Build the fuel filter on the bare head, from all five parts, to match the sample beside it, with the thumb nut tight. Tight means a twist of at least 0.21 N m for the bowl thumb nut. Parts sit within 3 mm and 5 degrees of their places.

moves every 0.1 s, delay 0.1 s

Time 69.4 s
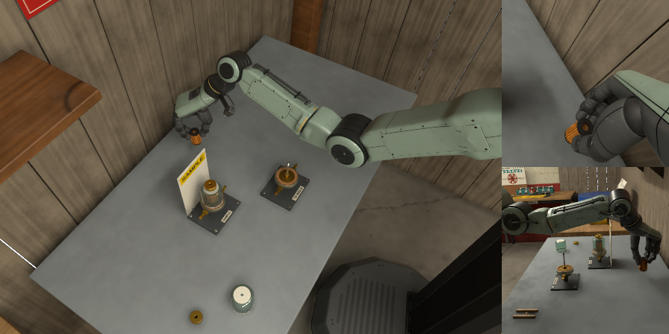C555 R458717433499600501400499503022t520536649i531577650m508577650r487552567e556670385

R500480500m499496498e500480500
R500480500t501510497e500480500
R500483500e500481500
R500490500i499494498m500496499e501483500
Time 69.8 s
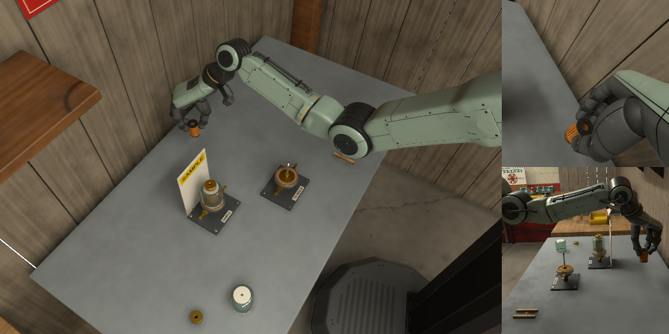C555 R458709433499600501400499503021t520536649i531577650m507577649r487552567e556662385

hold
hold
hold
hold
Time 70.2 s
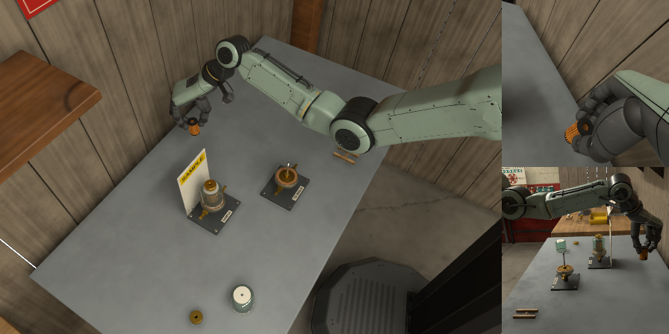C555 R458708433500600501400500503021t520536648i531577650m508576650r487552567e556660385

hold
R506495498
R513492497
R519489496
R524485496500501500500
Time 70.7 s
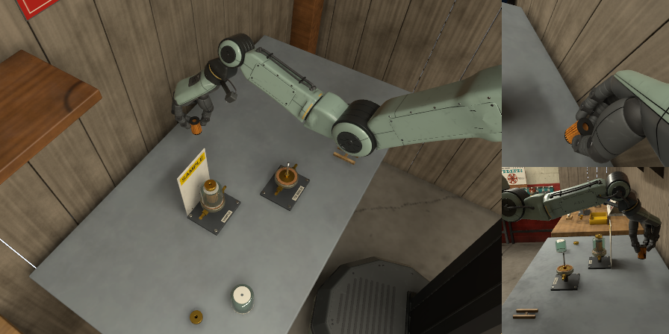C555 R461706432499600501400499503021t520536648i531577650m508576650r487552567e560663383

R529483494499502500500
R532482492499503500500
R534483491499504499500
R536485491499505499500
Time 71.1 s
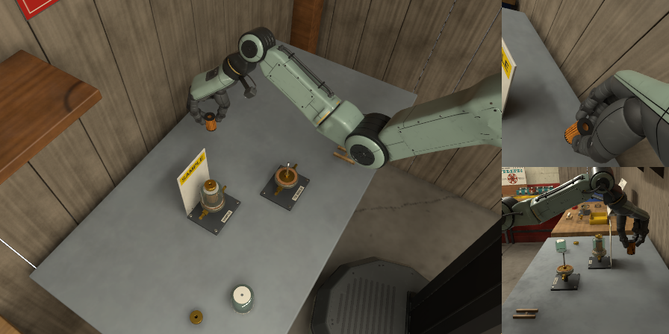C555 R474698429498600501400498507021t520536648i531577650m508576650r487552567e569671379

R537487491500505499500
R537489491500506499500
R537492490499507499500
R537495488499507499500
